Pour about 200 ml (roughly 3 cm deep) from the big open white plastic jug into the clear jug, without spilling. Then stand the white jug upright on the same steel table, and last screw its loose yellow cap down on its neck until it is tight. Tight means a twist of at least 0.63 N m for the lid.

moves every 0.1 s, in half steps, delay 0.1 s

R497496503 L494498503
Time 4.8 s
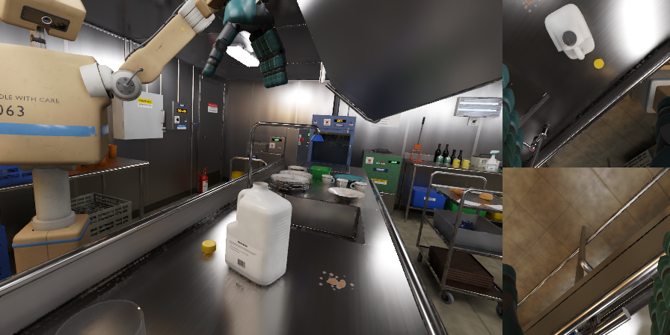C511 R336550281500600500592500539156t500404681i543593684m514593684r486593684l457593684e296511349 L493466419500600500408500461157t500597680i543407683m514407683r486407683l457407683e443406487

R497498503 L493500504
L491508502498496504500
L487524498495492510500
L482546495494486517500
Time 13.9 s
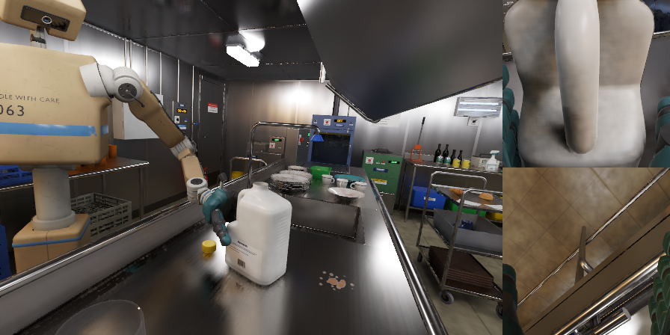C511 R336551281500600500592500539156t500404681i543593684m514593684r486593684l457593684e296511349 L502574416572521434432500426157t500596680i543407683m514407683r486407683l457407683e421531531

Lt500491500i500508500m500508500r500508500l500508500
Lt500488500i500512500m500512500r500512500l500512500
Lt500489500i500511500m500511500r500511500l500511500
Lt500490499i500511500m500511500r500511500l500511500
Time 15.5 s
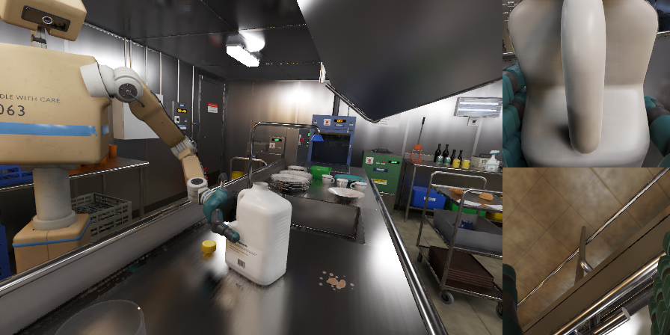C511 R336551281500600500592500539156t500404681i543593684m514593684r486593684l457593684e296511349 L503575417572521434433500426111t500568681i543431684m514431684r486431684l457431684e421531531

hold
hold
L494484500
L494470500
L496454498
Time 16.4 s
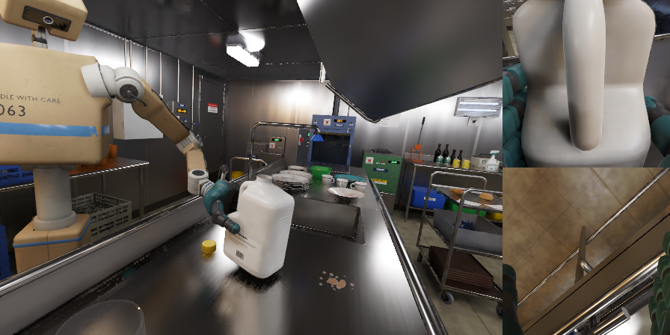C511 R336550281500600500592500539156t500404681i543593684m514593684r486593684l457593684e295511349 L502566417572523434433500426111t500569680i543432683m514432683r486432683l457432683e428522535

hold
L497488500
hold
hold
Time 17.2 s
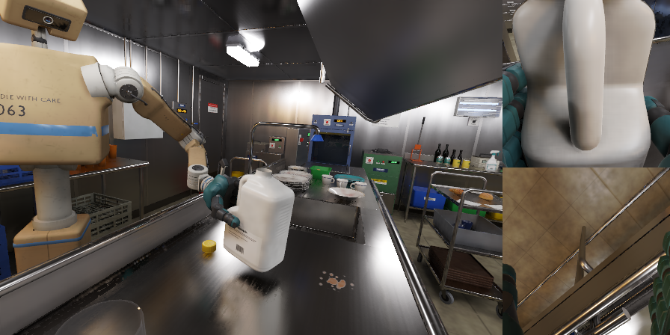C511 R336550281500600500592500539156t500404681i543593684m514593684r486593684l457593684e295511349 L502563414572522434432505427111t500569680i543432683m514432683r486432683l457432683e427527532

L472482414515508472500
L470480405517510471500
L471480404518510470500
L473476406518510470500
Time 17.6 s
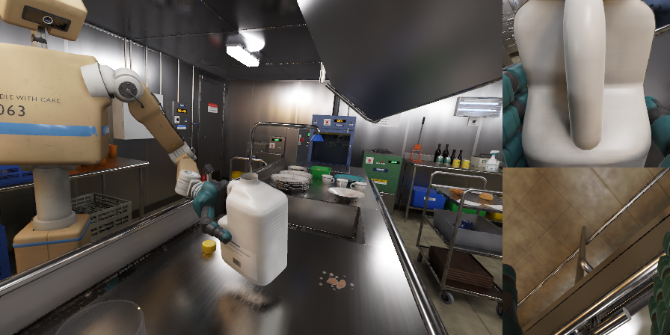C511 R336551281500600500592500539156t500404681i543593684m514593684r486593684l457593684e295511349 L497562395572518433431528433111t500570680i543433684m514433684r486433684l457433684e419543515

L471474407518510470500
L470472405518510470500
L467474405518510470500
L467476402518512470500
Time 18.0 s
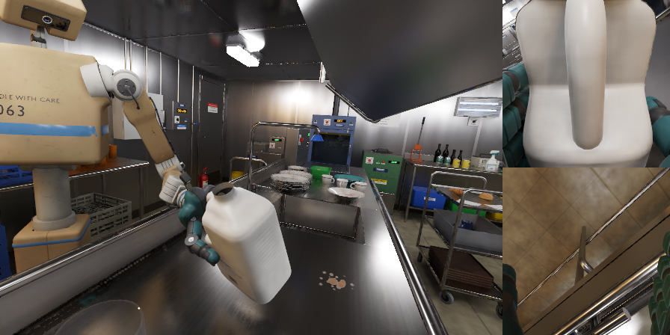C511 R336551281500600500592500539156t500404681i543593684m514593684r486593684l457593684e295511349 L492560374572514432436552443111t500571680i543434684m514434684r486434684l457434684e412553495

L470476405518512470500
L474474415520510468500
L476474430520508468500
L481470453520506468500
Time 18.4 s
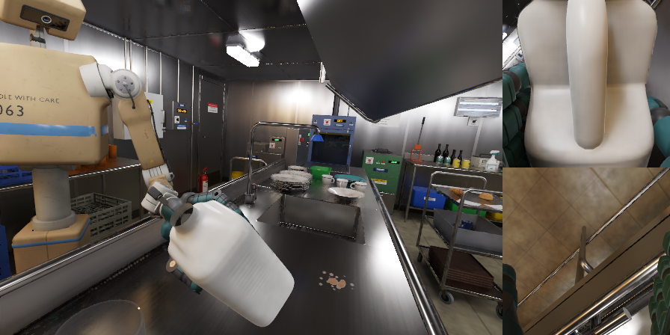C511 R336551281500600500592500539156t500404681i543593684m514593684r486593684l457593684e295512349 L487559353570511429447575459111t500572680i543435684m514435684r486435684l457435684e408557478

L487468474520504468500
L495466491520504465500
L499468499520502465500
L500468503517502468500
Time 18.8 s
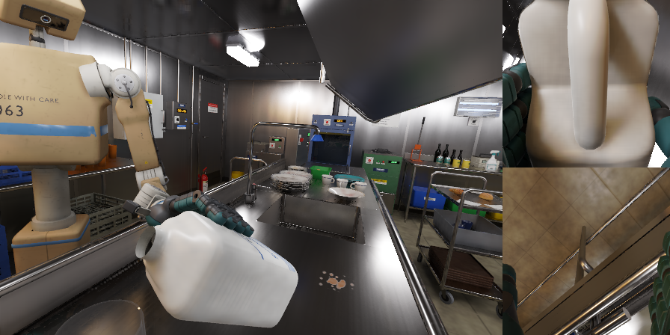C511 R336551281500600500592500539156t500404681i543593684m514593684r486593684l457593684e295512349 L486556349570508429462588473111t500573679i543436684m514436684r486436684l457436684e407557474

L497466503515502469500
L496464501514500471500
L494464500512500475500
L493466501509500478500
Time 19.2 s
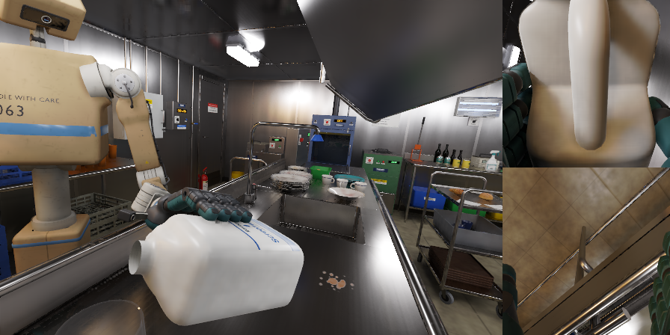C511 R336551281500600500592500539156t500404681i543593684m514593684r486593684l457593684e295512349 L486552349571504429480597486111t500573679i543436684m514436684r486436684l457436684e408557474

L494468503508500479500
L494472503508500482500
L494472503505500485500
Lt500464500i500512500m500512500r500512500l500512500
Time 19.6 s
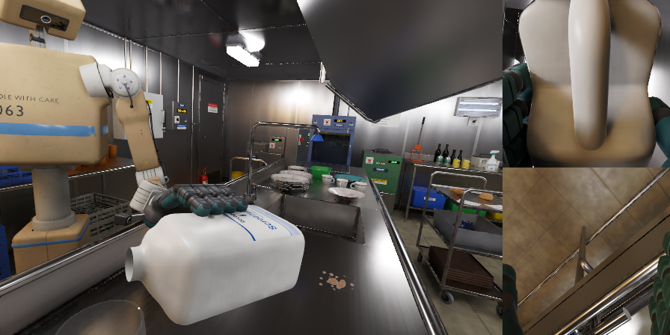C511 R336551281500600500592500539156t500404681i543593684m514593684r486593684l457593684e295512349 L486549349571502430491599494111t500574679i543437684m514437684r486437684l457437684e408557473

hold
hold
hold
hold
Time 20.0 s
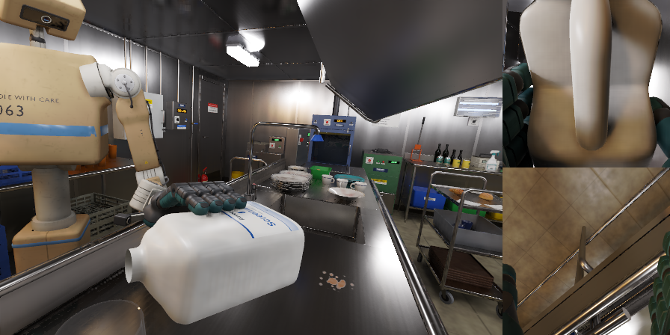C511 R336551281500600500592500539156t500404681i543593684m514593684r486593684l457593684e295512349 L486549349571501430493600495111t500574679i543438684m514437684r486438684l457438684e407557473

L496480501
L493478501
L493476501
hold
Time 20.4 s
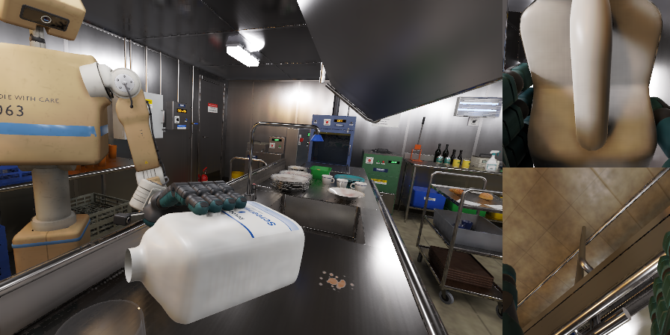C511 R336551281500600500592500539156t500404681i543593684m514593684r486593684l457593684e295512349 L485548349571502430493600495111t500574679i543438684m514438684r486438684l457438684e407557473

hold
hold
hold
hold
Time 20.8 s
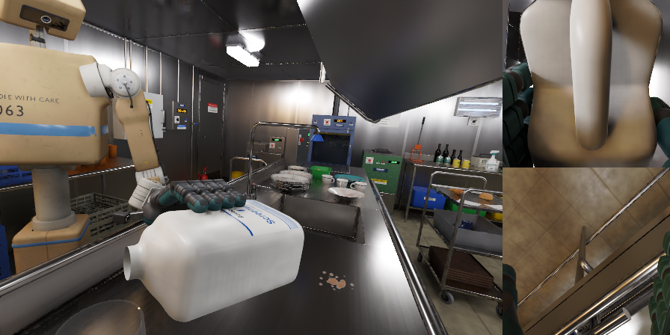C511 R336551281500600500592500539156t500404681i543593684m514593684r486593684l457593684e295512349 L485548349571501430492600494111t500574679i543438684m514438684r486438684l457438684e407557473

hold
hold
hold
hold
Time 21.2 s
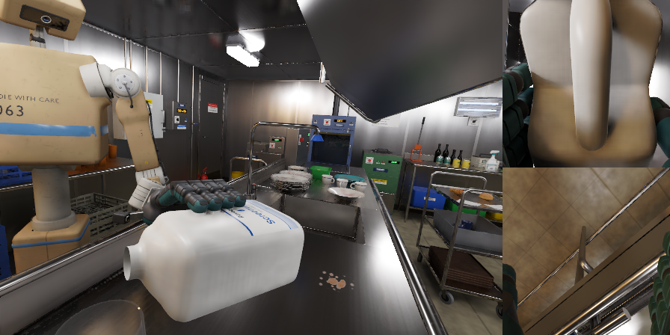C511 R336551281500600500592500539156t500404681i543593684m514593684r486593684l457593684e295512349 L485548349571501430493600494111t500574679i543438684m514438684r486438684l457438684e407557473

hold
L496480501502500490500
L496476501505500487500
L496474501503500486500
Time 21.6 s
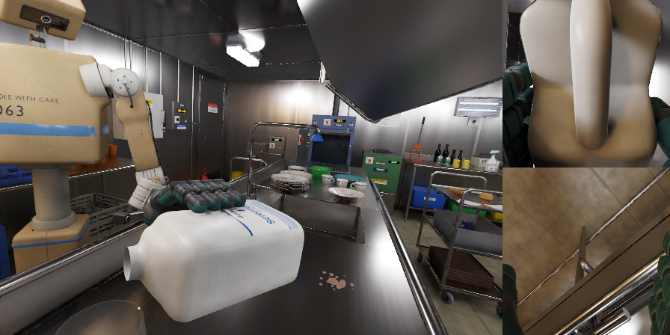C511 R336551281500600500592500539156t500404681i543593684m514593684r486593684l457593684e295512349 L485547349571501430496600497111t500575679i543438684m514438684r486438684l457438684e408557473

L493476501502500487500
hold
hold
hold
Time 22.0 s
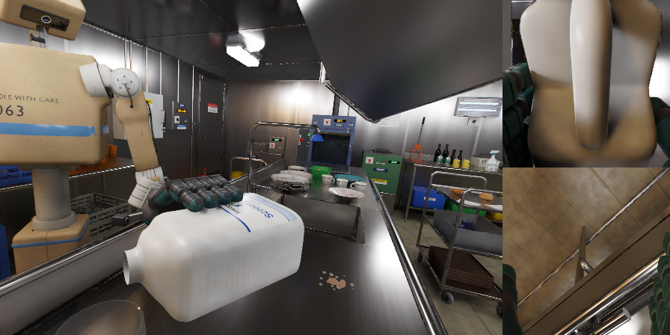C511 R336551281500600500592500539156t500404681i543593684m514593684r486593684l457593684e295512349 L485546349571500430500600500111t500575679i543438684m514438684r486438684l457438684e407557473

hold
L497480503500500494500
L496476501502500490500
hold
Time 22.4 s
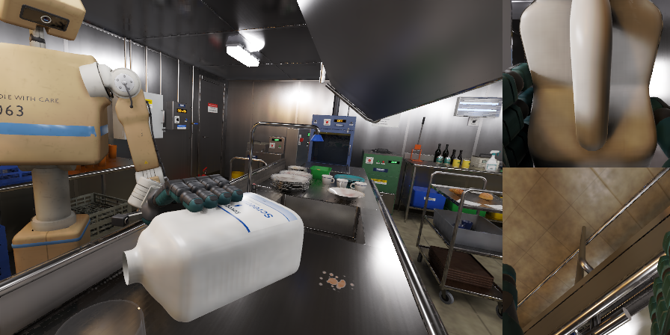C511 R336551281500600500592500539156t500404681i543593684m514593684r486593684l457593684e295512349 L485545349571500430502600502111t500575679i543438684m514438684r486438684l457438684e408557473

hold
L494484503
hold
hold
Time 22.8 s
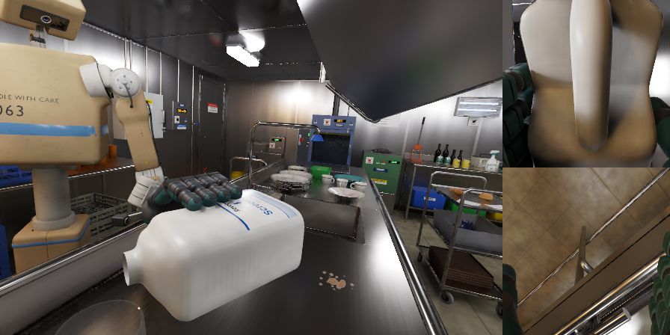C511 R336551281500600500592500539156t500404681i543593684m514593684r486593684l457593684e295512349 L485545349571500430503600502111t500575679i543438684m514438684r486438684l457438684e407557473

hold
hold
hold
hold
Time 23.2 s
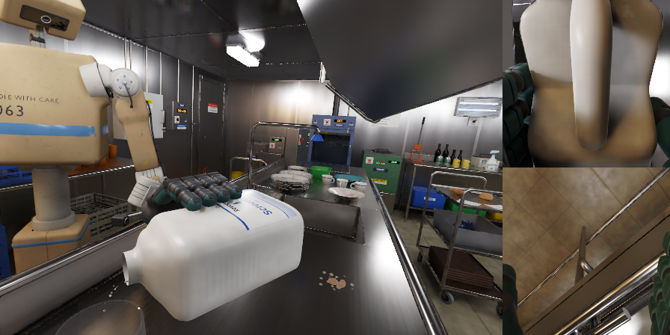C511 R336551281500600500592500539156t500404681i543593684m514593684r486593684l457593684e295512349 L485545349571500430503600502111t500575679i543438684m514438684r486438684l457438684e407557473

hold
hold
hold
hold
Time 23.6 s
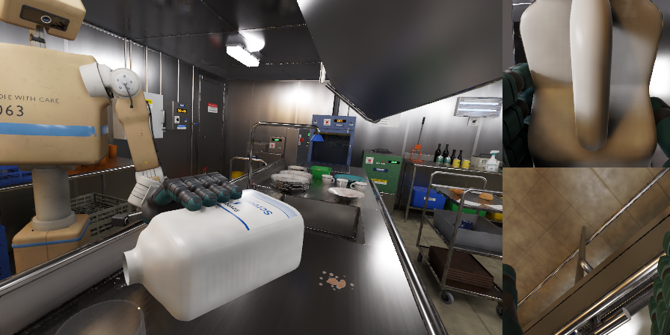C511 R336551281500600500592500539156t500404681i543593684m514593684r486593684l457593684e295512349 L485545349571500430503600502111t500575679i543438684m514438684r486438684l457438684e407557473

hold
hold
hold
hold
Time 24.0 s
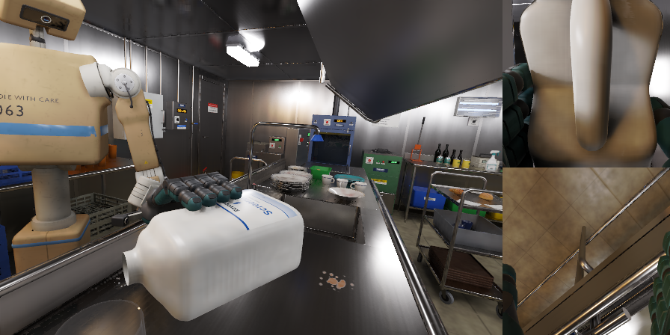C511 R336551281500600500592500539156t500404681i543593684m514593684r486593684l457593684e295512349 L485545349571500430503600502111t500575679i543438684m514438684r486438684l457438684e407557473

hold
hold
hold
L496478501500500494500
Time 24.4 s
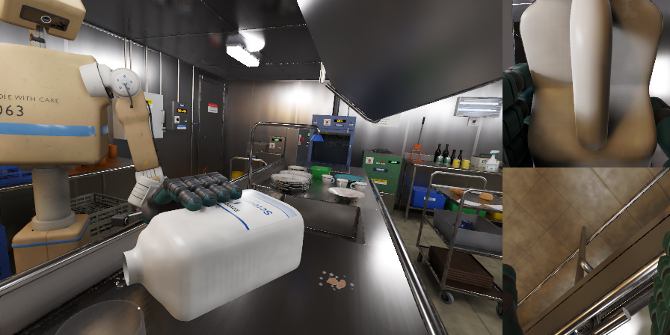C511 R336551281500600500592500539156t500404681i543593684m514593684r486593684l457593684e295512349 L485545349571500430503600502111t500575679i543438684m514438684r486438684l457438684e407557473

L494474500502500490500
L494470500502500487500
L494472500503500489500
L493472498502500490500
